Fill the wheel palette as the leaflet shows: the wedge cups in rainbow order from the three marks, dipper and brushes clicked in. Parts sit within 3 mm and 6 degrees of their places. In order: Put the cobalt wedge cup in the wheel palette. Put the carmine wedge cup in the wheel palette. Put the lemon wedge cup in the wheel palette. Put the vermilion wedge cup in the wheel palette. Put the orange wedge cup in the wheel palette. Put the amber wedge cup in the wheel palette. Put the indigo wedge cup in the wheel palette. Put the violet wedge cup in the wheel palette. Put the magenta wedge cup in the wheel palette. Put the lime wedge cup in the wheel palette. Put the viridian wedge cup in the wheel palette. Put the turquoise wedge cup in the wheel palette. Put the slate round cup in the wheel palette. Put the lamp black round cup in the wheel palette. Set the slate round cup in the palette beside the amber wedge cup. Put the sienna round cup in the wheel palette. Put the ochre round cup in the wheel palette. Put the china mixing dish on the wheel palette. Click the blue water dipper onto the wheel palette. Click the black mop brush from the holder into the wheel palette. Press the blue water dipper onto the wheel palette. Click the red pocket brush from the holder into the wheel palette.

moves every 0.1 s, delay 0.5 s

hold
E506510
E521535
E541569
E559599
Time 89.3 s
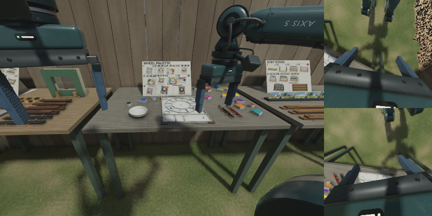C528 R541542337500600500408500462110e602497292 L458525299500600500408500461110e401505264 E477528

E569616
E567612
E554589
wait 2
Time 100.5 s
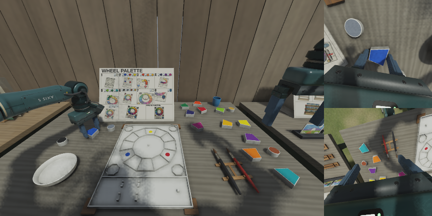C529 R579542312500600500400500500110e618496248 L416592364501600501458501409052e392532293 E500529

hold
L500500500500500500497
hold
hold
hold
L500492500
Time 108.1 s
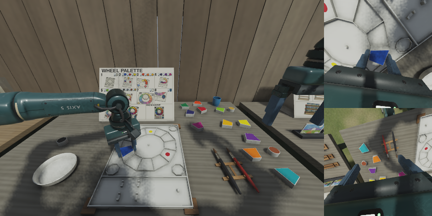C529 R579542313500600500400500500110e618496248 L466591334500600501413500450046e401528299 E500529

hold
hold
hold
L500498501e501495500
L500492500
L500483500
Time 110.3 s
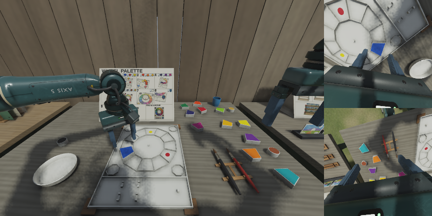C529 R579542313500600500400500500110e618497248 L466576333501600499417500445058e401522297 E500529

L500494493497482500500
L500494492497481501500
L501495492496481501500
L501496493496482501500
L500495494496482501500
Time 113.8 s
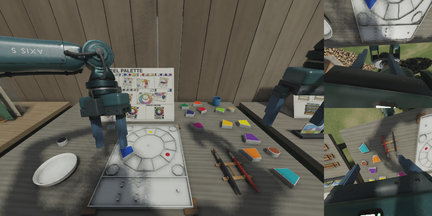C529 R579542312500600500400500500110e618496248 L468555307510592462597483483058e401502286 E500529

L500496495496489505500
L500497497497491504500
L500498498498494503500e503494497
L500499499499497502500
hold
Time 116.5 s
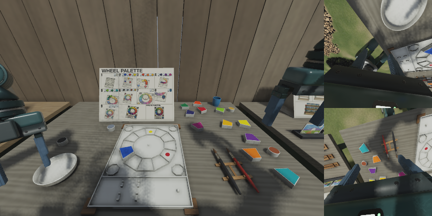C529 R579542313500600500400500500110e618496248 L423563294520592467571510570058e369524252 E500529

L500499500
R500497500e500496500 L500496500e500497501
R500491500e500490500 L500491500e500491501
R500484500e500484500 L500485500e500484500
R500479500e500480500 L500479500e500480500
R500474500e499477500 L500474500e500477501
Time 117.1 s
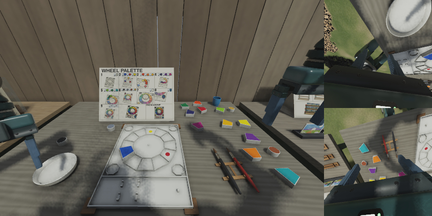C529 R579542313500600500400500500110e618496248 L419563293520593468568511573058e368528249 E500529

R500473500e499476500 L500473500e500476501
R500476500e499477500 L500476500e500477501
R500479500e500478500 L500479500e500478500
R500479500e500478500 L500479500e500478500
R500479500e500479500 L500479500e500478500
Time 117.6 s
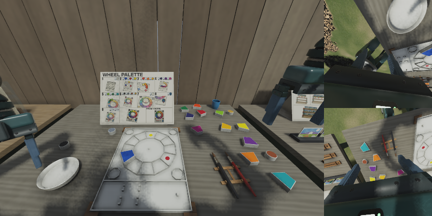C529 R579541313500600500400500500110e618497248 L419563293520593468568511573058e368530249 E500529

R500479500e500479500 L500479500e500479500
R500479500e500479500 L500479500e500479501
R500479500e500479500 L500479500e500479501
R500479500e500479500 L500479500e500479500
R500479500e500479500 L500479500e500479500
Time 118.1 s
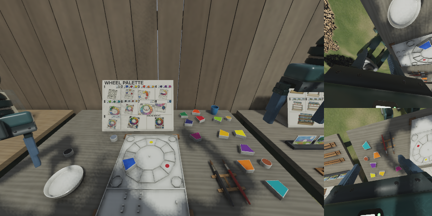C529 R579540312500600500400500500110e617497248 L419562293520593468568511573058e368529250 E500529

R500480500e500479500 L500479500e500479500
R500480500e500480500 L500480500e500479500
R500482500e501481500 L500482500e500480500
R500488500e502484500 L500488500e499484500
R500495500
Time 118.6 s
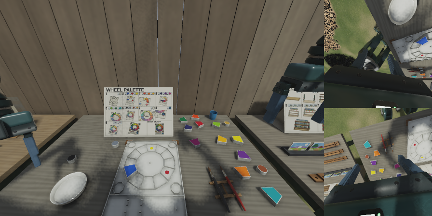C529 R579540312500600500400500500110e617496248 L419562293520593468568511573058e368528250 E500529

L500499500
hold
hold
hold
hold
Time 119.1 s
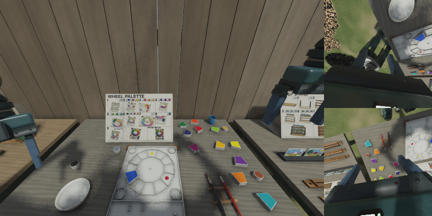C529 R579542313500600500400500500110e618496248 L419564293520593468568511573058e368529249 E500529

B500500501
B501500502
B502500504
B503499506
B503499507
B504499508
B505499510
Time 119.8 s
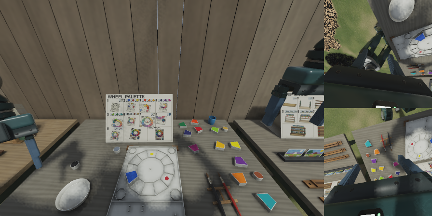C529 R579542312500600500400500500110e618496248 L419563293520593468568511573058e368529249 E500529

B506499512
B506499513
B507499514
B508498515
B508498516
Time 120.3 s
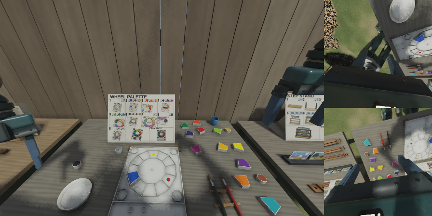C529 R579542312500600500400500500110e618496248 L419563293520593468568511573058e368529250 E500529

B508498517
B508498518
B509498518
B509498518
B509498518
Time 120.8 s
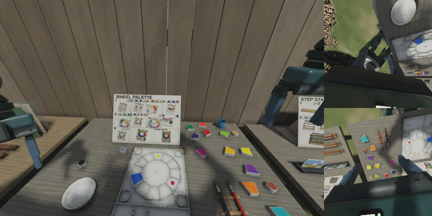C529 R579542312500600500400500500110e618496248 L419563293520593468568511573058e368529250 E500529

B508498518
B509498518
B509498517
B508499517
B507499516
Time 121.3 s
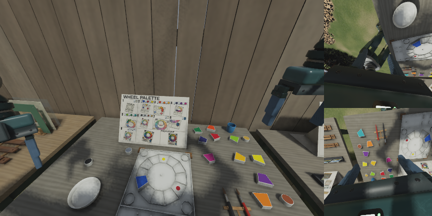C529 R579542312500600500400500500110e618496248 L419563293520593468568511573058e368529249 E500529

B507498515
B507498514
B507499513
B506499512
B505499511
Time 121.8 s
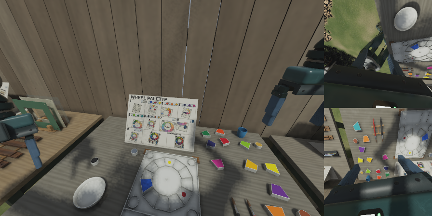C529 R579542312500600500400500500110e618496248 L419563293520593468568511573058e368529249 E500529

B504499509
B504499507
B503499506
B502499504
B501500503
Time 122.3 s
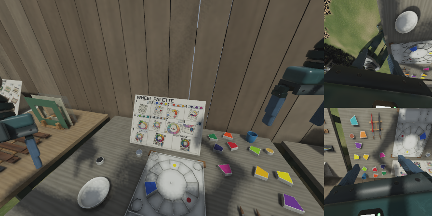C529 R579542312500600500400500500110e618496248 L419563293520593468568511573058e368529249 E500529

hold
hold
hold
hold
hold
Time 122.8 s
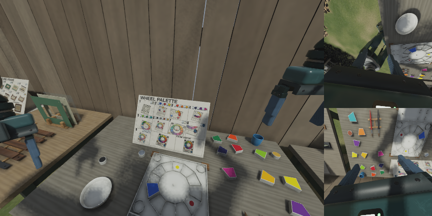C529 R579542312500600500400500500110e618496248 L419563293520593468568511573058e368529249 E500529

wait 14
E496501
E476510
E445524
E411539
E388550
E383552
E398545
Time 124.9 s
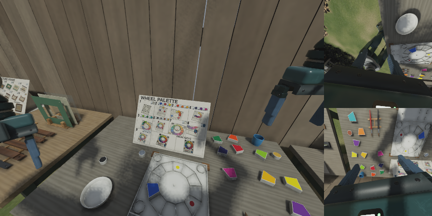C529 R579542313500600500400500500110e618496249 L419563293520593468568511573058e368529249 E500529

E429531
hold
hold
hold
hold
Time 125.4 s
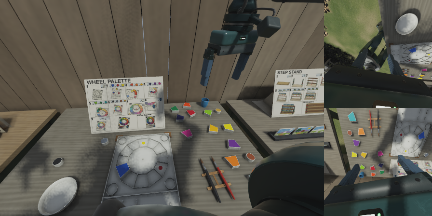C540 R537538340500600500409500458110e599493298 L400560255532593479531511594058e372525194 E475540

hold
hold
hold
R500502500 L500502500
R500508500e500508500 L500508500e500508500
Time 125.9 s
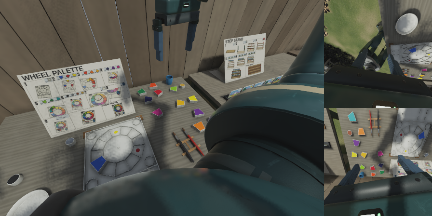C546 R509536347500600500422500437110e580491322 L397558231536593488507511599058e385523165 E461546

R500515500e500515500 L500515500e500515500
R500521500e500520500 L500521500e500520500
R500525500e501522501 L500525500e500522499
R500524500e501522501 L500524500e500522500
R500522500e500521500 L500521500e500521500
R500521500e500521500 L500521500e500521500
R500521500e500521500 L500522500e500522500
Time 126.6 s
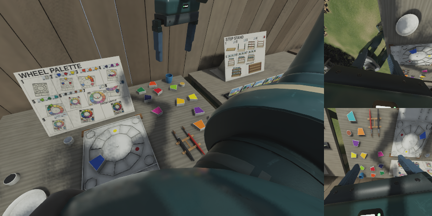C546 R509537347500600500422500437110e580490322 L397558231536593488507511599058e385522164 E461546

R500519500e500521500 L500520500e500521500
R500520500e500521500 L500520500e500521500
R500521500e500521500 L500520500e500520500
R500521500e500521500 L500521500e500521500
R500521500e500521500 L500521500e500521500
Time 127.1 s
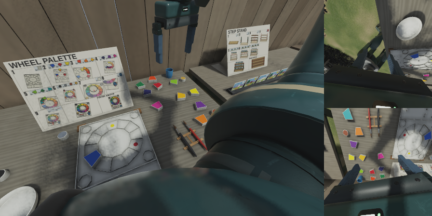C546 R509538347500600500422500437110e580490322 L397560231536593488507511599058e385523164 E461546

R500521500e500521500 L500521500e500521500
R500519500e500520499 L500519500e500520500
R500514500e499518498 L500514500e500518501
R500507500 L500507500
hold
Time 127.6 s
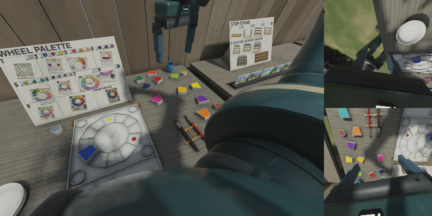C546 R509538347500600500422500437110e580490322 L397559231536593488507511599058e385523164 E461546

hold
hold
hold
hold
R500500500
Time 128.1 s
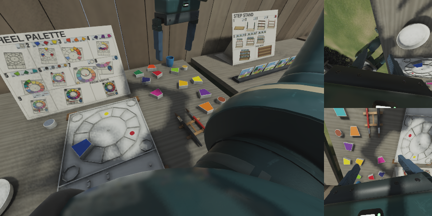C546 R509536347500600500422500437110e580491322 L398558231536593488507511599058e385523165 E461546

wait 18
R501500501500501500500
R503499503500503501500
R506498505500506502500
R509498507500508502500
R512498509499511503500e510504495
R515498511499514504500
R517498512499516504500
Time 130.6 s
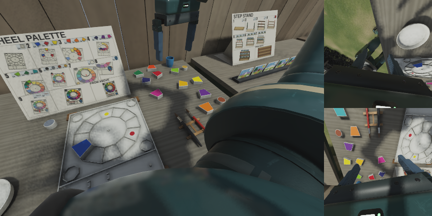C546 R510536347500600500422500438110e580491322 L397558231536593488507511599058e385523165 E461546

R519499514498518505500e516510494
R521501515498520506500
R524502515497522506500e518515493
R525504515495523506500
R524506516494525507500e518520495
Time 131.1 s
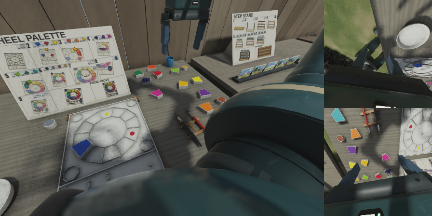C546 R516535352494600500411494455110e585493320 L397558231536593488507511599058e385523165 E461546

R524510516493525508500
R522513515492525508500e516525497
R520517514489526508500
R517520513488526507500e511528501
R512523513487525507500e508532505
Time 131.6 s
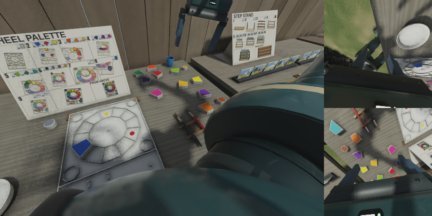C546 R528536360482598498402482493110e594501317 L397558231536593488507511599058e385523165 E461546

R507525513486523506500e504532507
R501526511485521505500e499531510
R495527510483521504500e496531513
R489527510483519503500
R483526510483517501500
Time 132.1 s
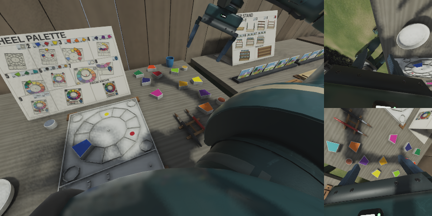C546 R539546368464593492416471546110e603520317 L397558231536593488507511599058e385524164 E461546

R478524508484516499500e484524520
R473521508484515497500e480520521
R470517507485514495500e478512521 Le500501500
R468514506487513493500e475506522
R465509507487514490500e471502524
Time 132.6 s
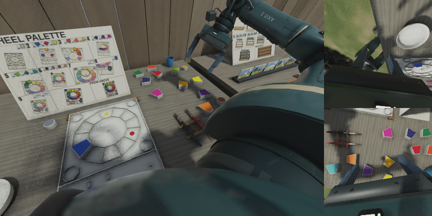C546 R536558374453586481439483577110e601531322 L397558231536593488507511599058e385523165 E461546

R465503507490512489500e470494523
R470503506493511488500e472492519
R472498506495512487500e473488517 Le501503501
R474495507497513486500e473483514
R478492508499514485500e474481512
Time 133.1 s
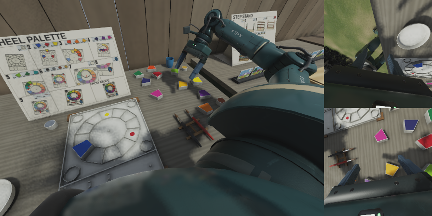C546 R519570378455584469463514592110e587542335 L397560231536593488507511599058e385524164 E461546

R481490509500517485500e475477509 Le500501500
R485493510501521484500e478477506
R489492511502524484500e481478504
R492493511503525485500e483478503
R496495511503524487500e487481501
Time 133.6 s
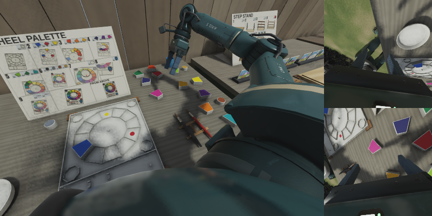C546 R506568381467590470486527595110e576537343 L397559231536593488507511599058e385524164 E461546

R498495511504523489500
R499493510505522490500e490484498
R500494510505520492500
R501492509505518493500e492485497
R502493508505516494500
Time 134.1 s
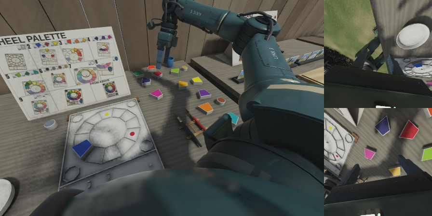C546 R500564386484597482532523592110e564524346 L397559231536593488507511599058e385523165 E461546

R502493507504514495500e495488498
R502495506503511497500
R502496505503508498500
R502497504503506498500
Re497495498
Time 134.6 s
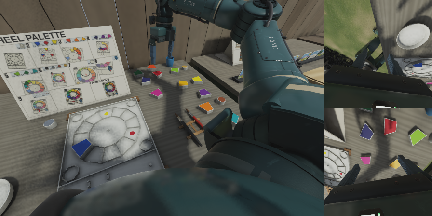C546 R500560391495600494566508575110e559516345 L397558231536593488507511599058e385523164 E461546

hold
R500499500500500500500
hold
hold
R497507505500500500460
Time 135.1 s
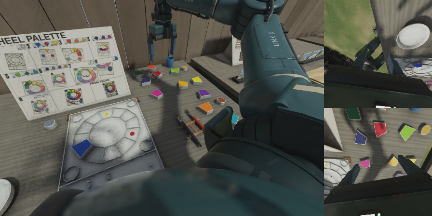C546 R501558394500600500578500563110e557513345 L397558231536593488507511599058e385523164 E461546

R495514511500500500460
R494522518500500500460
R493527523
R491532526
R490534527
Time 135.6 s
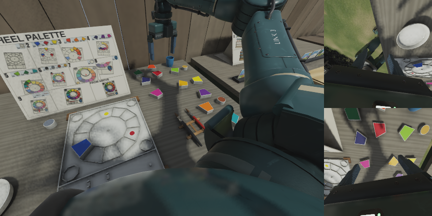C546 R501557394500600500578500562110e557511344 L397558231536593488507511599058e385523165 E461546

R491531525
R492526521
R494520517
R495515513
R497508508
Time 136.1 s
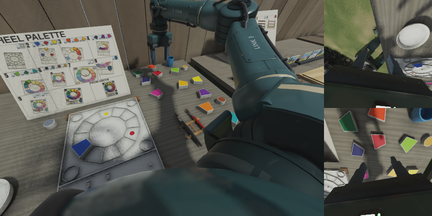C546 R497570405500600500578500562067e547516347 L397558231536593488507511599058e385523165 E461546

hold
hold
hold
R501504500
R501508500
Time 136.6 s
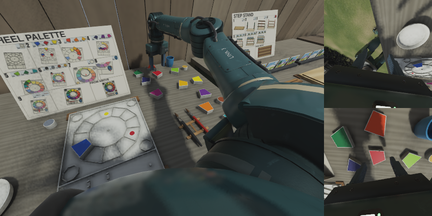C546 R494582414500600500578500562067e532526349 L397558231536593488507511599058e385523165 E461546

R500513500
R499516500
R499516500
R500514500
R500512500500501500500
R501509500
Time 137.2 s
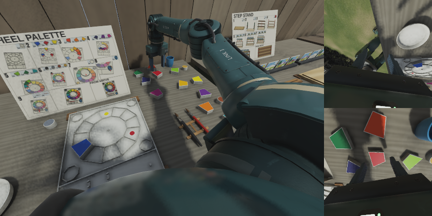C546 R494583415500600500578500562067e531527349 L397558231536593488507511599058e385523165 E461546

hold
hold
R500500500
hold
R500500500500500500497
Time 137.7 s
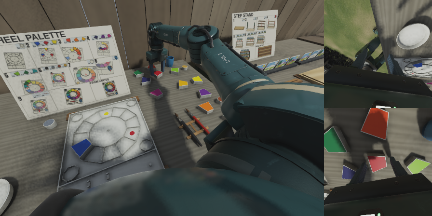C546 R493591415500600500579500562067e531531350 L397558231536593488507511599058e385523165 E461546

hold
R500500500500500500497
hold
R500500500500500500497
hold
R500500500500500500497
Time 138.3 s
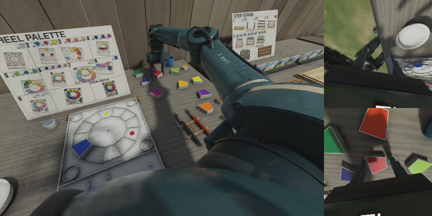C546 R494592415500600500579500562064e531531350 L397558231536593488507511599058e385523165 E461546

hold
R500500500500500500497
hold
R500500500500500500497
hold
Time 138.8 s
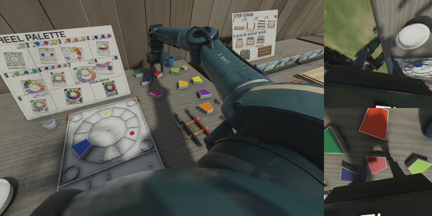C546 R494592415500600500579500562058e531531350 L397558231536593488507511599058e385523165 E461546

R500500500500500500497
hold
R500500500500500500497
hold
hold
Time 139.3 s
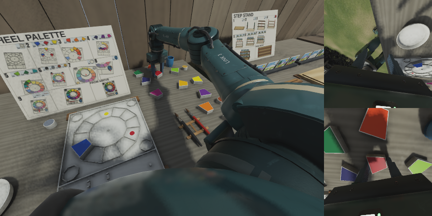C546 R494592415500600500579500562049e531531350 L397558231536593488507511599058e385523165 E461546

R500500500500500500497
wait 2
R500492500
R501483500
R500474497500498500500
R499472493500495500500
R497477485500490500500
R495486478500485500500
R494494474500482500500e524486498
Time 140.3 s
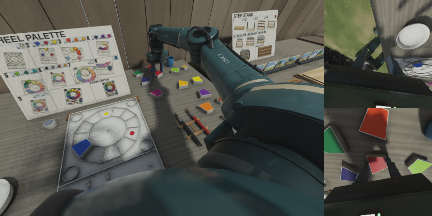C546 R494591415500600500579500562046e531531350 L397558231536593488507511599058e385523164 E461546

R493498472500481500500
R494499471499481500500
R494499472499481500500
R495499473500481500500
R495499473500482500500
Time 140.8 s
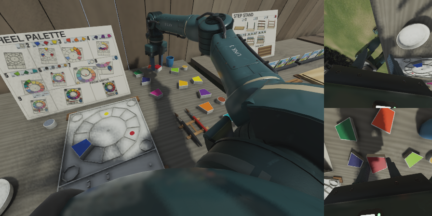C546 R493580409500600500570500572046e539523349 L397558231536593488507511599058e385523165 E461546

R495499473499482500500
R495499473499481500500
R494499473499481500500
R494498472500481500500
R495499472500481500500
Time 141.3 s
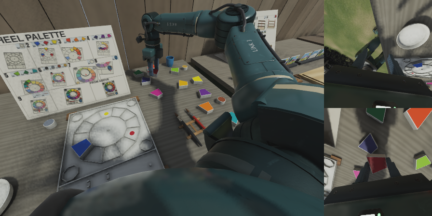C546 R489579394500600501541499591046e549519348 L397558231536593488507511599058e385523165 E461546

R496500473500482500500
R495500473499482500500
R494499473499482500500e502495499
R494498473499481500500
R494498474500481500500
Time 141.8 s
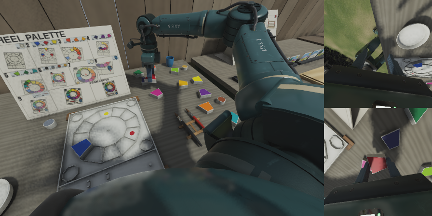C546 R486578380500600500508500600046e554518347 L397558231536593488507511599058e385523165 E461546

R493500474500481500500
R493500474500482500500
R494500473499482500500
R494500474499482500500
R494500473500481500500
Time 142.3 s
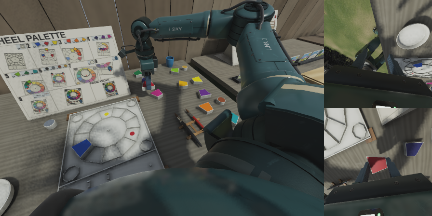C546 R484579366500600500474500596046e556517347 L397558231536593488507511599058e385523165 E461546

R494500472500481500500
R495499472500482500500
R495499473500482500500e493495499
R495499474500482500500
R495499473499481500500
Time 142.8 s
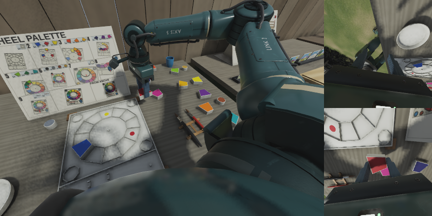C546 R480579352500600500443500582046e555517347 L397558231536593488507511599058e385523164 E461546

R495499473499481500500
R495500472500481500500
R495500472500481500500
R495500472500482500500
R494502472500483500500e482494500
